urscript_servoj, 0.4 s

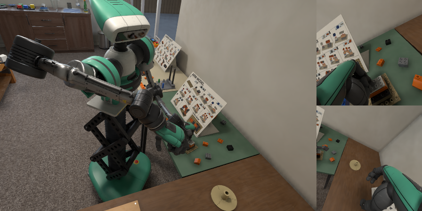R joints 16 130 -14 115 135 -40 -14, 423 -361 391, 0 0 -100, 94 35 0, 50, tips 15 14 124, 24 79 125, 7 79 125, -10 41 66, -21 39 59. L joints 26 1 -50 89 -29 -107 99, 467 40 73, 19 5 -98, -52 -84 -14, 0, tips 21 -44 80, 17 -46 124, 6 -44 75, -10 -40 66, -22 -38 60. Torso joints 339. Base. Camera 487 -772 884, -23 76 -60, 92 37 11
servoj([0.2717, 2.2659, -0.2468, 2.0130, 2.3610, -0.7041, -0.2428]) # right
rq_move(122) # right
set_thumb([0.015, 0.014, 0.124]) # right
set_index([0.024, 0.079, 0.125]) # right
set_middle([0.007, 0.079, 0.125]) # right
set_ring([-0.010, 0.041, 0.066]) # right
set_little([-0.021, 0.039, 0.059]) # right
servoj([0.4465, 0.0128, -0.8755, 1.5507, -0.5011, -1.8722, 1.7341]) # left
rq_move(255) # left
set_thumb([0.021, -0.044, 0.080]) # left
set_index([0.017, -0.046, 0.124]) # left
set_middle([0.006, -0.044, 0.075]) # left
set_ring([-0.010, -0.040, 0.066]) # left
set_little([-0.022, -0.038, 0.060]) # left
set_torso([0.339])
set_base([0.000, 0.000, 0.0000])

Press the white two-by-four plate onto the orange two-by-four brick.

set_ring([-0.010, 0.041, 0.065]) # right
set_little([-0.020, 0.039, 0.059]) # right
servoj([0.4424, 0.0127, -0.8757, 1.5405, -0.5018, -1.8613, 1.7408]) # left
set_index([0.017, -0.047, 0.124]) # left
set_middle([0.006, -0.043, 0.074]) # left
